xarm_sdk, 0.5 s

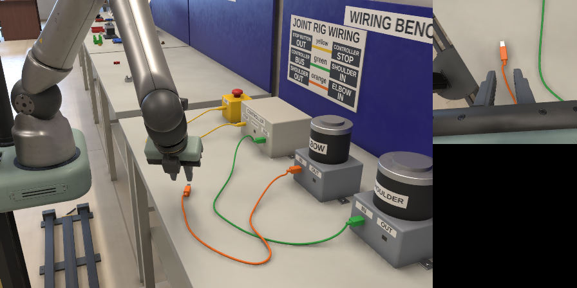R 330 -276 82, 25 45 -86, 88 -47 1, 25. Base. Camera 129 -1089 524, 30 86 -40, 94 -33 -1
arm.set_servo_cartesian([330.2, -275.5, 82.1, 179.5, -30.9, 62.3])
arm.set_gripper_position(193)
base.move(0.0, 0.0, 0.0)

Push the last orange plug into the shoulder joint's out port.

arm.set_servo_cartesian([342.0, -254.7, 55.3, 179.8, -30.9, 63.8])
